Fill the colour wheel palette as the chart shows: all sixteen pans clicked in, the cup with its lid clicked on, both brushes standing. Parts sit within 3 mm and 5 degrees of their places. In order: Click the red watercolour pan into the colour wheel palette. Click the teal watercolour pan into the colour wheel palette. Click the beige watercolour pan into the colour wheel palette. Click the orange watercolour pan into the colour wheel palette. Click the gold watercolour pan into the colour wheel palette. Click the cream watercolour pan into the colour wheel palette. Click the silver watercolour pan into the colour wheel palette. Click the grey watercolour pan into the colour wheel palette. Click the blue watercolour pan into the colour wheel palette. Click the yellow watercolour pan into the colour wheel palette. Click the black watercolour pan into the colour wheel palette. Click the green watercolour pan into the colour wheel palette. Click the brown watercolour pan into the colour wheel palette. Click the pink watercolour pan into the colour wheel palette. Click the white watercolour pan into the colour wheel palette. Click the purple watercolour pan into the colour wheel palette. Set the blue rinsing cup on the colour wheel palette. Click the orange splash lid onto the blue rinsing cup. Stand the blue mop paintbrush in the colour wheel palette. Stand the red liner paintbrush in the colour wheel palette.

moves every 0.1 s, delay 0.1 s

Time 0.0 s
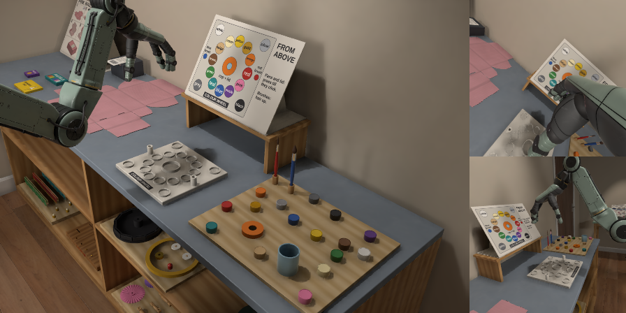C531 R433628590501600500565500576115t519487648i527625649m505626650r484626645e390639521

hold
Rm500498500
Ri497500500m500477498r500488501
Ri495500500m501448482r500451492
Ri493500499m502436455r502430465
Rm502455450r503442438
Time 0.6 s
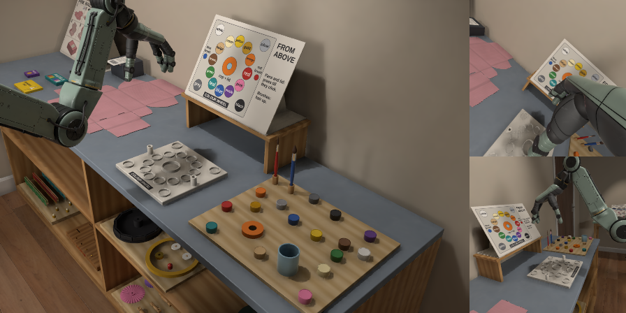C531 R433628590501600500565500576105t519487648i524625649m505598646r484606646e390639521

Rm502481465r503474446
Rm501496487r501495471
Rm500499493
Ri500501500m500500495
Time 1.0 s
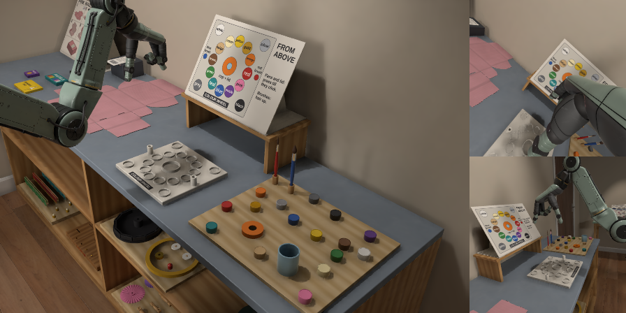C531 R433628590501600500565500576081t520487647i520621650m508553595r486548582e390639521

R504503495500501500500t500503501i500497500m500500496
R510509488500502500500t500507501i500493500
R519517479500503500500t500510501i500491500
R527525470500505500500t500511500i500491500
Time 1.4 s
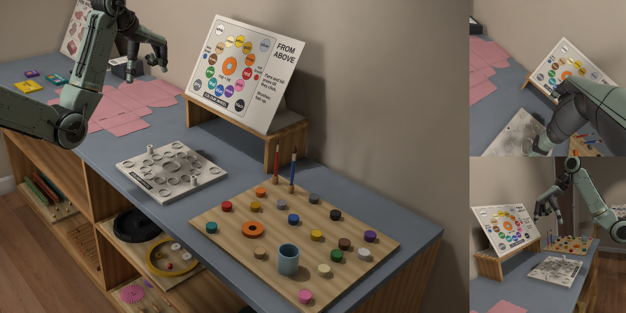C531 R435630588501600500566500575075t520490648i520617650m508553590r487548580e391641519

R531529464501506500500t500510500i500490500
R532531461501507499500t500510500i500490500
R533530459500507499500t500510500i500489500
R535529458500507499500t500511500i500490500
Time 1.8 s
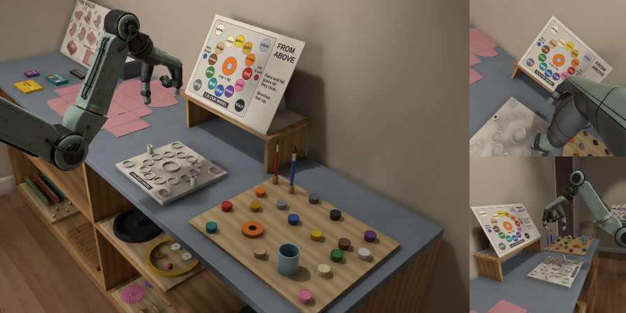C531 R448642573501600501572499569055t520504649i520604650m508553590r487548580e393650506

R537528459500507499500t500511500i500489500
R537528461500507499500t500510500i500489500
R536529462500507499500t500510500i500495500
R534530461500508499500t500510500i500495500
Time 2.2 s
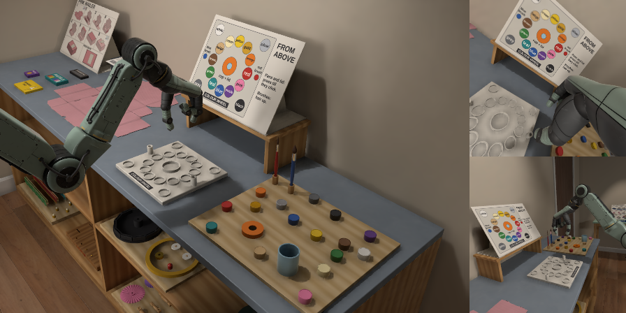C531 R465655555502600501579498561035t520517649i520590650m508553590r487548580e395656493

R535530459500509499500t500501499i500496499m500500499r500500499
R537531458500510499500t500509498i501485497m500500497r500500497
R535531460500510498500t500501500i500499500m500500501r500501500
R532531463500508498500t500499501i499503501m500500501r500500501
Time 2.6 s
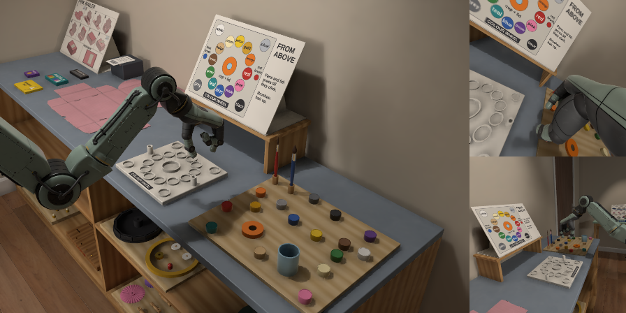C531 R481669538502600501587497550023t520525648i520582649m508552588r487548579e396660482

R528530469500505499500t500507500i500496500m500500499r500500499
R524528474t500501500i500502500m500500501r500500501
R517524482500501499500i500502500m500500501r500500501
R508520491500501499500r500500501
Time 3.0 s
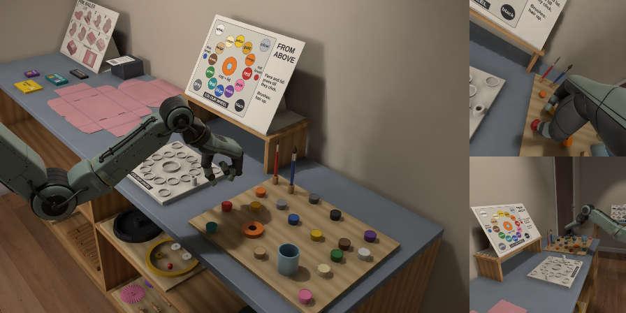C531 R494682523503600501590497543016t520531648i520580649m508552588r487548579e396661475

R501513498500501499500
hold
hold
hold
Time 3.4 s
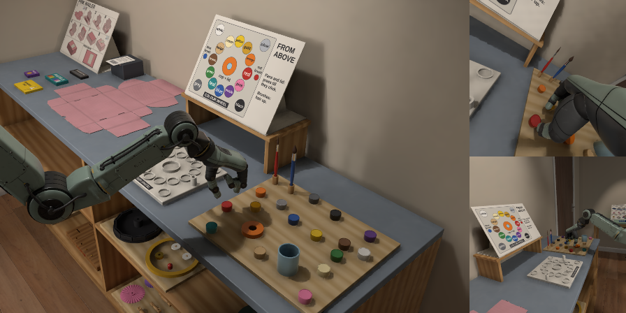C531 R496688521504600501591496542022t519528648i520584650m508552590r487548580e395663474

R500500500
hold
hold
R500512500
R499524501
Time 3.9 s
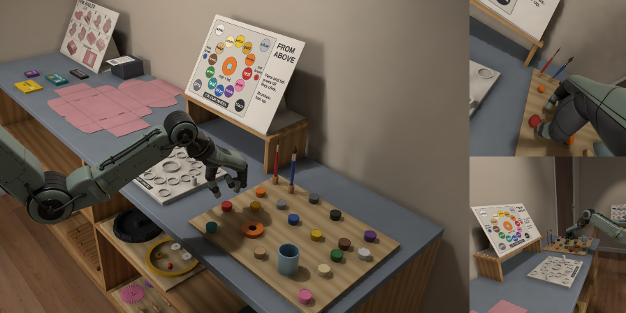C531 R496688521504600501591496542022t519528648i520584650m508552590r487548580e395663474

R499527501
R499523501t500501500
R499514500t500505500i500497500
R500505500
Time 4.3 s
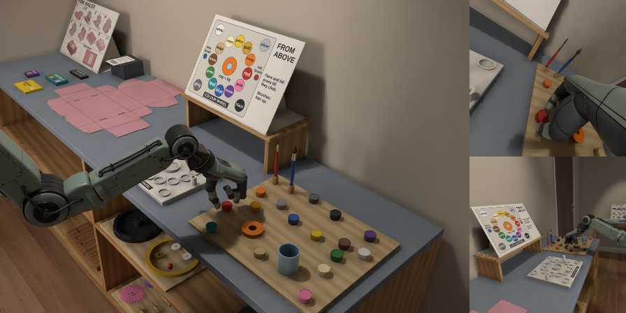C531 R496698521503600501591496542022t519528648i520584650m508552590r487548580e392664473

R500501500i500497500
Rt500503500i500496500
Rt500503500
R500497500t500500501i500501500
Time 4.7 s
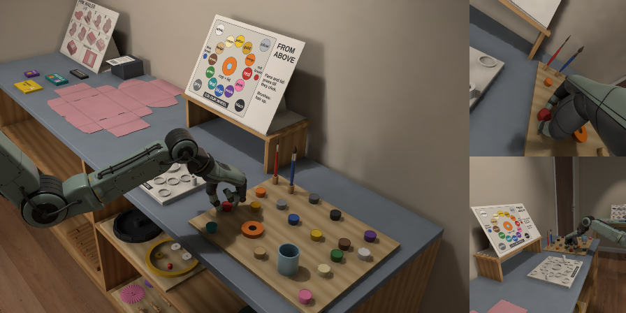C531 R496700521504600501591496542015t520533648i520581650m508552590r487548580e392664472

R500487500t500505499i500495499m500500499r500500499
R501475501t501512497i502488497m500499496r500500496
R501469501t501517495i502483495
R500471501m500500496r500500496
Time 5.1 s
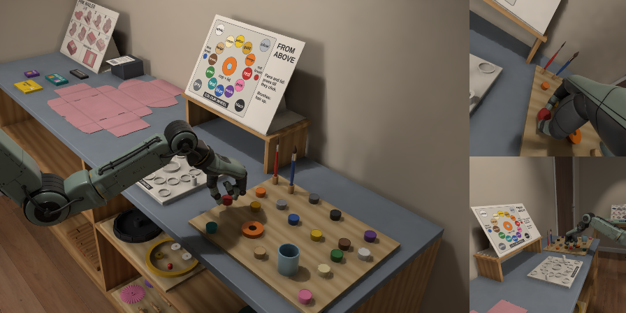C531 R496692522504600501591496542012t520534648i521579650m508552587r487548577e393664473

R500483500500500500500t502518495i503481495m500500496r500500497
R500495500t502519495m500500496r500500497
R500499500m500500496r500501497
Rt502519494m500500496r500501497
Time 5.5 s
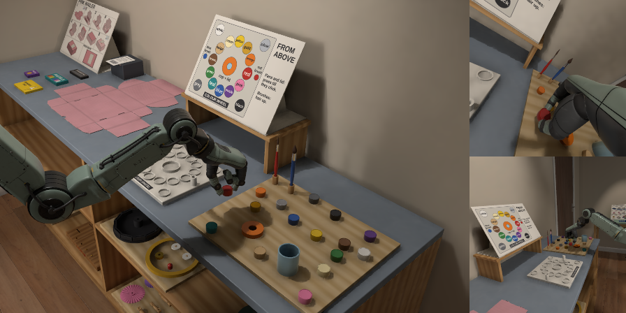C531 R496686522504600501591495541011t519535648i521578650m508552582r487549573e395662474

R500499501m500500496r500501497
R496494505500496500500
R491489509500492500500t502517495m500501497r500501497
R485489515500488500500
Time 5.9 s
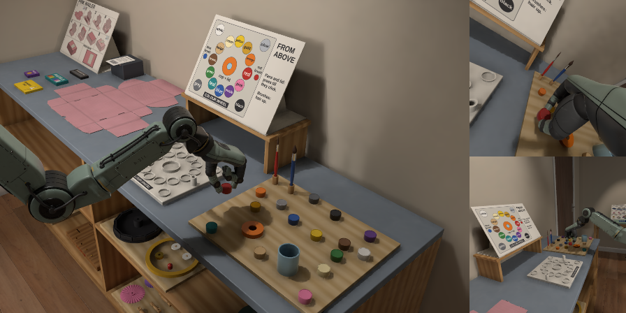C531 R495684523504600502589495545011t520535648i521579650m508552578r487550570e395662474

R481493521500485500500
R482497521500481500500i502482495m500501499r500501499
R484499518500478501500
R483500518500477501500
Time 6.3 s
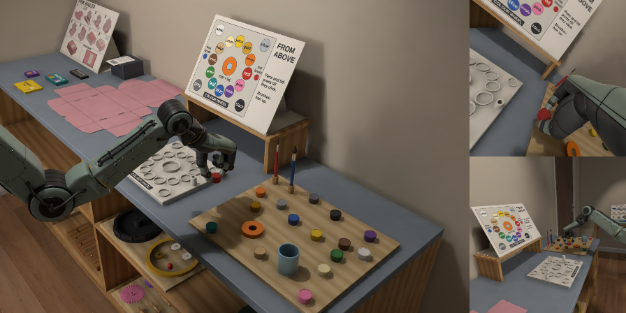C531 R487682531504600502575495566012t520535648i520579650m508554576r487551567e395662475

R481500521500476500500
R478500523501476501500
R478500525501477501500i503483495
R480502522500477501500
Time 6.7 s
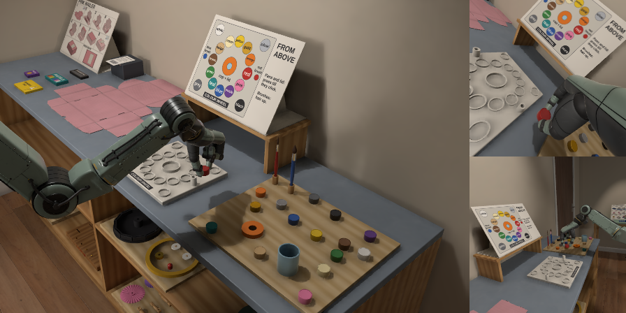C531 R478682541503600503546496589012t520535648i520579650m508554576r487551567e396661477

R482503519500477501500t502516495
R485504517501477501500
R486505516501478501500
R483509519500482500500t502518495i502482495
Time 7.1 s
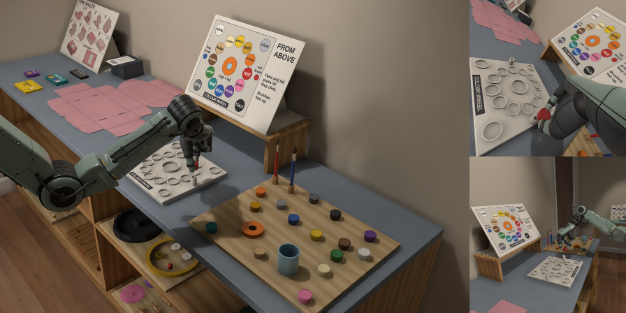C531 R470683549501600504512496599012t520535648i521579650m508554576r487551567e399659480

R481515522500487500500
R486516515500491501500t502519495i503481494
R493512506501494501500
R498506501
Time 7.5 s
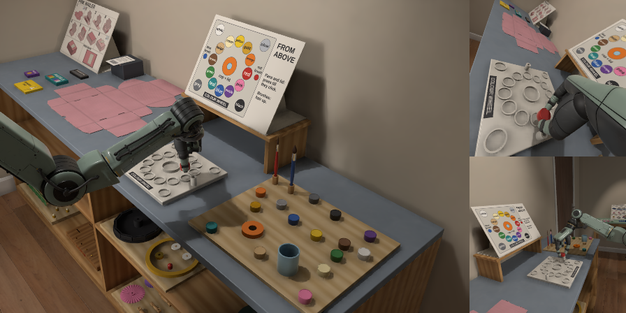C531 R463689556500600504494496600012t520535648i520578650m508554576r487551567e399657484

R500502500500500500500
hold
hold
hold
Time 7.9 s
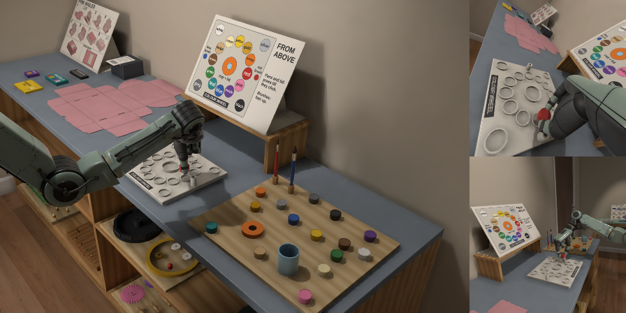C531 R463690556500600504492496600012t520535648i521578650m508554576r487551567e399657484

hold
R501507502
R502513504i503482495
R501514504
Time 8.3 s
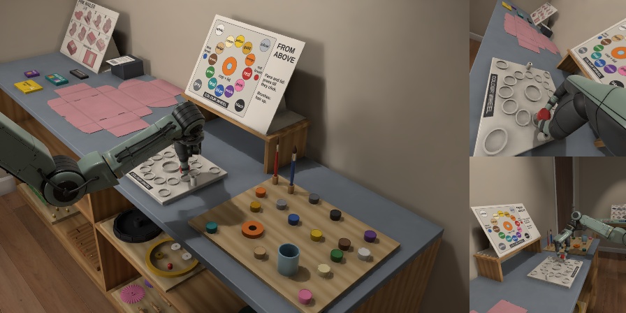C531 R463692557500600504493496600012t520535648i521578650m508554576r487551567e399657484

R501512502
R500510500
R500509500t502517495i502482495
R500508501
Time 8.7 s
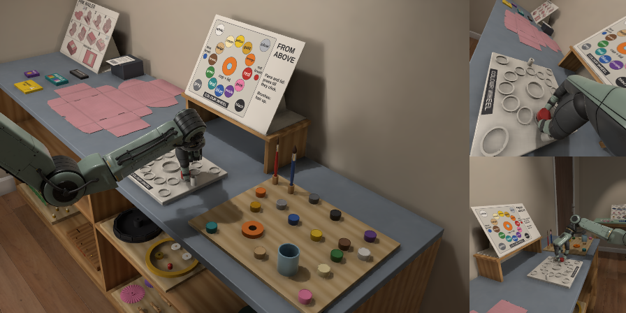C531 R464697558500600504493496600012t520535648i521579650m508554576r487551567e399658484

R500507501
R500506501i502484495
R500507501t502517495
hold
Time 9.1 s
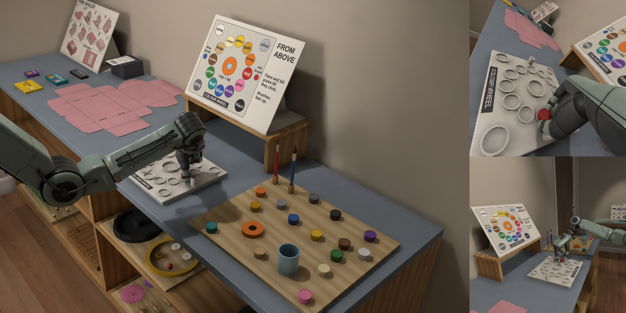C531 R464699558500600505493495600013t520534648i521577650m508554575r487551567e399658484

Rt502519495i503484495
R499506500500500500500t502520495i503483495
hold
hold
R500505501t502515496i502487496
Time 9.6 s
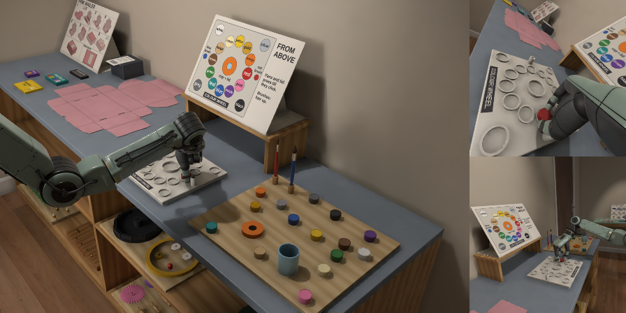C531 R464699558501600505493495600013t520534648i521577650m508554575r487551567e398658484

R500503501t500505499i500496499
R500502501t500499500i500501500
R500501501
R500500501i500501500
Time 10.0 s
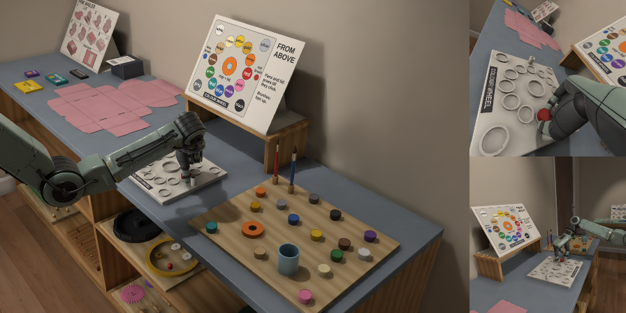C531 R464699558500600504493496600015t520532648i521578650m508554575r487551567e398658484

R500497500t500500499i500501500
R499488500t500499500i500502500
R500478498500501500500
R503473489500505500500t500498500i499503500m500500501r500500501
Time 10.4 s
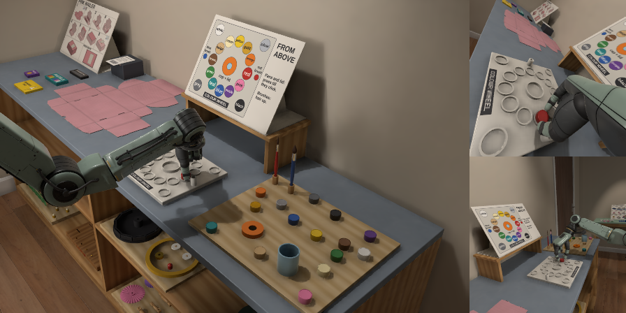C531 R464695558500600505493495600017t520531648i521580650m508554575r487551567e399658484

R508475479500511500500t500498500i499503500m500499506r500498506
R511482471500516500500t500498500i499503500m500498509r500497508
R513488466500519501500m500498509r500497508
R511492467500521501500i500501500m500498505r500499506
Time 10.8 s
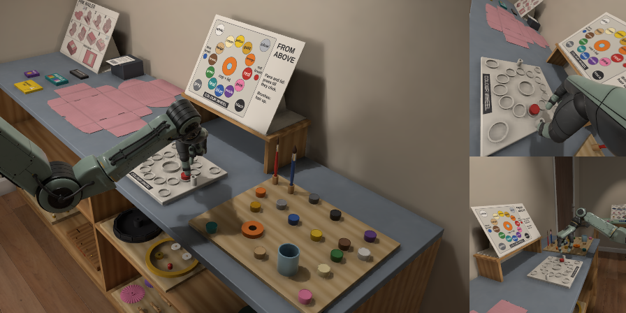C531 R468686548502600505512495599020t520529648i520584650m508552583r487549574e398660480

R510495469499523500500m500500503r500500504
R511496468499524500500m500501502
R513495465500524500500m500501502
R515496460499524500500m500501502r500500501
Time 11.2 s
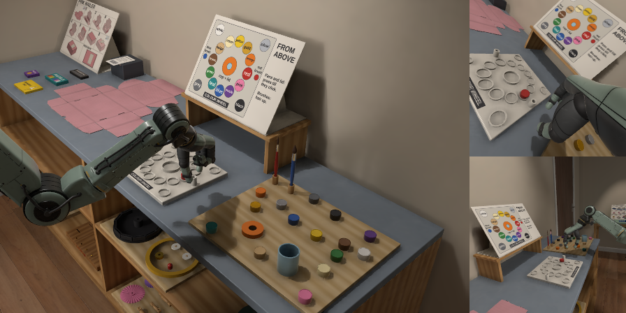C531 R473683533502600504546495589021t520528648i520584650m508552587r487548579e392664474

R514497459499525500500m500501502
R512498462499525499500
R510500467499524499500
R509502471499524500500
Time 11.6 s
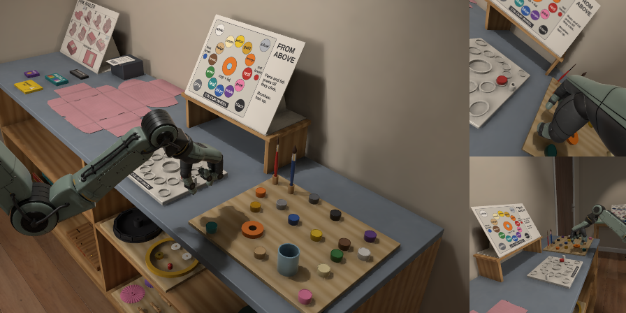C531 R479682516504600503576495565021t520528648i520584650m508552589r487548580e388667468

R509504472499523500500
R511507468499517500500
R511510466499511500500
R509514475499508500500
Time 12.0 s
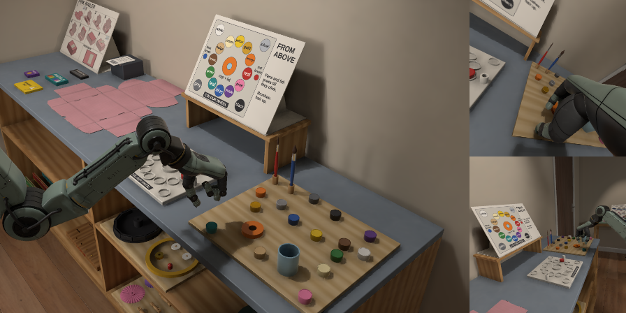C531 R484684503504600502592496540021t520528648i520584650m508552589r487548580e384669465

R505514489499506499500
R501509497
hold
R500500500500500500500
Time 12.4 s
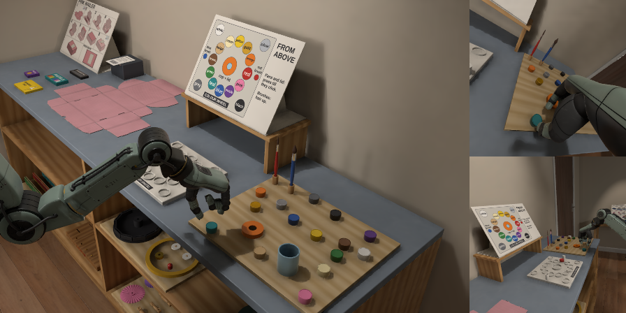C531 R486689498505600501594495533021t520528648i520584650m508552589r487548580e382669464

hold
hold
hold
R501512501
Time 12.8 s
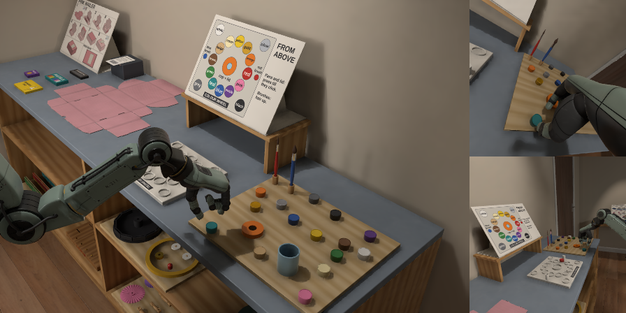C531 R486689498504600501594496533021t520528648i520584650m508552589r487548580e382669464

R502523501
R501525501
R500520501
R500512501t500504500i500496500
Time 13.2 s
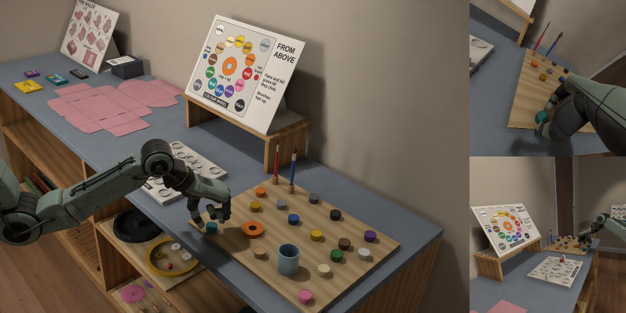C531 R487697498504600501594496533021t520528648i520584650m508552589r487548580e380670463

R499505500i501493500
Ri500496500
Rt499503500i500496500
Rt500499500i499500500
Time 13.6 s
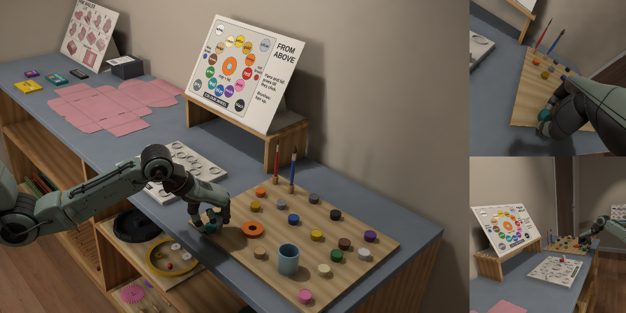C531 R487700498504600501594496533016t520532648i520580650m508553589r487548580e379671463

R500498500t501506499i501493499m500500499r500500498
R500488499t501514497i502486496m500500496r500500496
R499476499t502519495i503481494
R500470501m500500496r500500496
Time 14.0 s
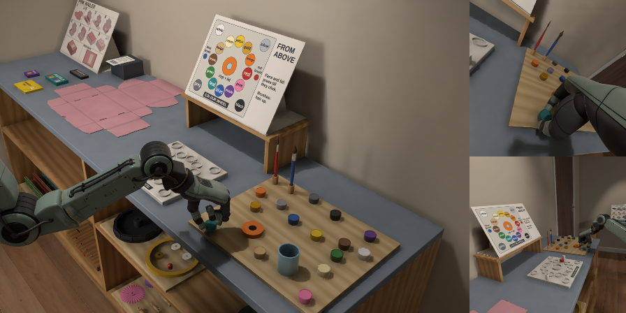C531 R487696498505600501594495533013t520533648i521577650m508553587r487548577e379671463

R501470502t502520495i503482495m500500496r500500497
R501481502m500500496r500500497
Rt502519495m500500496r500501497
Ri503481494m500500496r500501497
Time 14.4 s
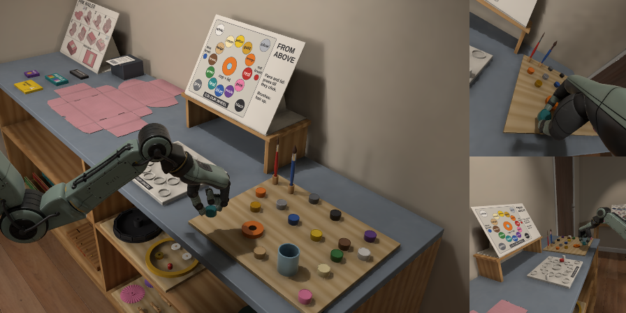C531 R487686498505600501594495533012t520534648i521578650m509553582r487548573e384669464

hold
R500499501t502517495m500500497r500501497
R495493507
R487488516500498500500i503482494m500501498r500501498
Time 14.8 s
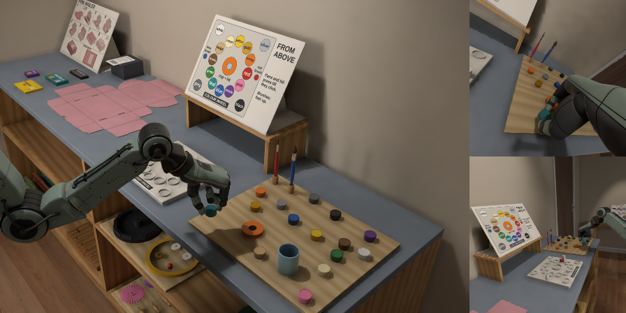C531 R486686499504600501594496533012t520534648i521578650m509553578r487550569e384669464

R475489532500497500500
R465493545500496500500t502519495r500502499
R460497551500493501500
R459499552500490501500
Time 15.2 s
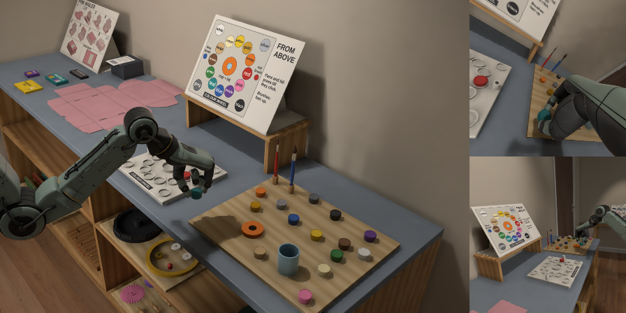C531 R474682514505600501592495538013t520534648i522577650m509554576r487552567e380670468

R460499552500490500500
R460499553500492501500
R461501554501492501500
R462503554501491501500
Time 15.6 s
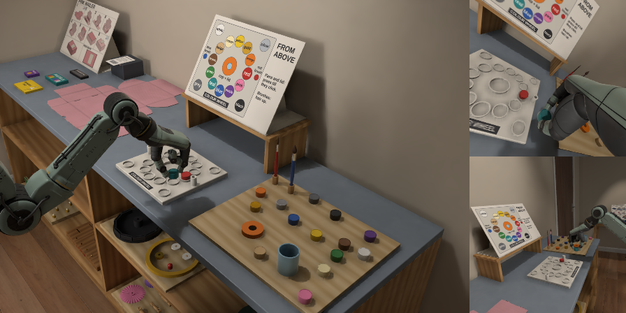C531 R455681537504600501586496550013t520534648i522577650m509554576r487552567e373671473

R460505552500490501500
R460506551501491500500
R465508544501494500500
R472511535501497501500
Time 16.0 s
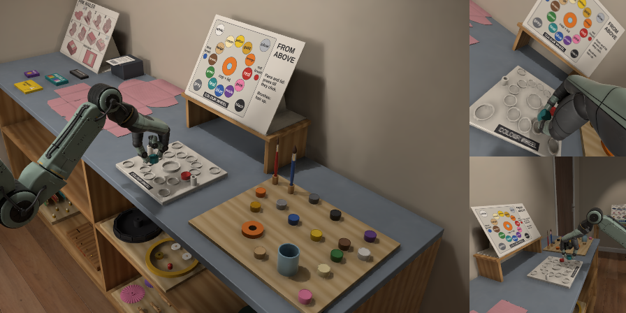C531 R437684560504600502579496561013t520534648i522577650m509554576r487552567e369671478

R482514523501498501500
R491515512
R496510504
hold
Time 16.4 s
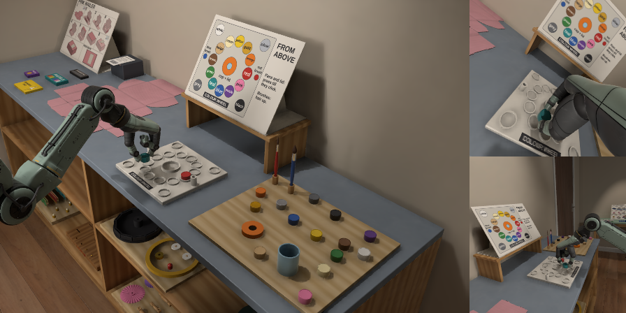C531 R430690568504600502578496563013t520534648i522577650m509554576r487552567e366671481

hold
hold
R500500500
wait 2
R500506500
